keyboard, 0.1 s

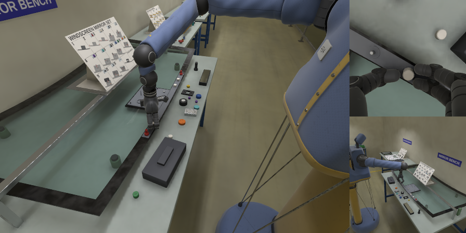R -112 653 741, 0 100 -1, 19 -1 -98, 24, tips 0 -25 159, 15 21 160, -15 21 160. Base. Camera 701, 0 63 78, 100 0 0

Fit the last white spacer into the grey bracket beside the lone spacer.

> z7
